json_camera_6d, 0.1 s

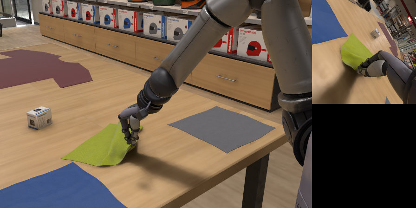R -65 94 888, 0 93 38, -81 -22 55, 0, tips 12 33 106, 17 42 106, 4 41 106, -10 38 102. Camera 473, 0 -93 -38
{"arm": {"position": [-0.065, 0.094, 0.888], "rotation": [-0.589, 0.303, -0.749, -0.808, -0.222, 0.546], "gripper": 0.000, "thumb": [0.012, 0.033, 0.106], "index": [0.017, 0.042, 0.106], "middle": [0.004, 0.041, 0.106], "ring": [-0.010, 0.038, 0.102]}}

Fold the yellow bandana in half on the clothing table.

{"arm": {"position": [-0.095, 0.068, 0.884], "rotation": [-0.481, 0.328, -0.813, -0.877, -0.181, 0.446], "gripper": 0.000, "thumb": [0.014, 0.048, 0.101], "index": [0.017, 0.034, 0.102], "middle": [0.004, 0.037, 0.104], "ring": [-0.010, 0.038, 0.102]}}
